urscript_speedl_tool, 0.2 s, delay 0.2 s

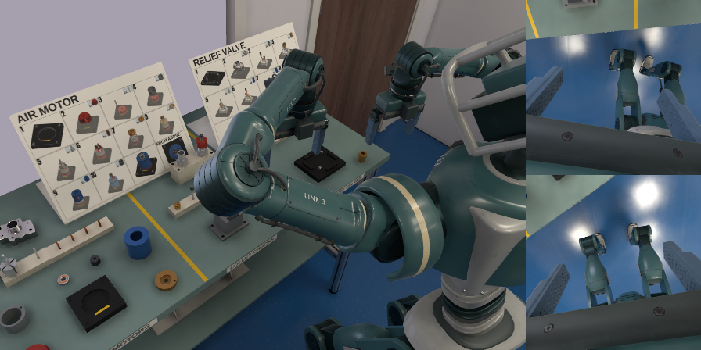R 354 678 860, 0 100 0, 92 0 40, 110. L 94 623 706, 0 100 0, 92 0 40, 110. Base. Camera 920, 4 70 72, 100 -5 0

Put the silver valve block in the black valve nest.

speedl(in_tool([0.000, 0.000, 0.000, 0.00, 0.00, 0.00]), a=5) # right
rq_move(0) # right
speedl(in_tool([0.000, 0.000, 0.000, 0.00, 0.00, 0.00]), a=5) # left
rq_move(0) # left
set_base([-0.031, 0.153, -0.10])
